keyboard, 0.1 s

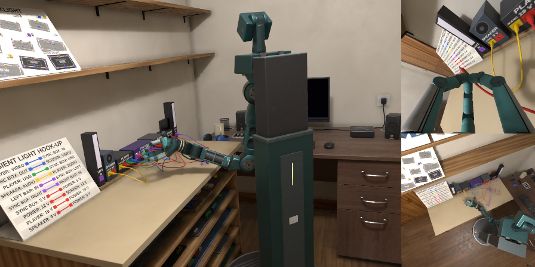R -302 460 1488, -94 21 -27, 19 98 10, 0, tips 0 -8 152, 7 4 149, -7 4 149. Base. Camera 1426, -2 25 97, 100 9 0

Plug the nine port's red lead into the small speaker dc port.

> a16 f6 w7 k2 e6 l3
